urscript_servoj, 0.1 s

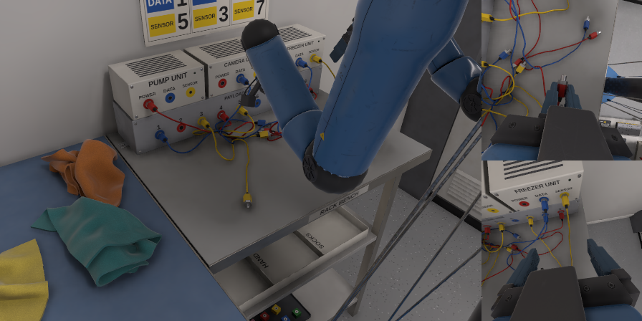R joints 8 5 120 4 -93 -6, 544 -262 215, 53 0 -85, -1 -100 0, 94. L joints -14 7 106 26 -106 -68, 454 24 149, -2 -43 -90, -100 2 1, 18. Torso joints 800. Base. Camera -162 613 629, 65 -48 -59, -58 -82 2
servoj([0.1342, 0.0786, 2.0926, 0.0693, -1.6152, -0.1057]) # right
rq_move(0) # right
servoj([-0.2493, 0.1290, 1.8481, 0.4505, -1.8508, -1.1902]) # left
rq_move(206) # left
set_torso([0.800])
set_base([0.000, 0.000, 0.0000])

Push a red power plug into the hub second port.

servoj([0.1338, 0.0788, 2.0923, 0.0683, -1.6152, -0.1053]) # right
servoj([-0.1439, 0.1111, 1.8709, 0.4038, -1.7748, -1.0209]) # left
rq_move(255) # left
set_base([0.000, 0.000, 0.0001])
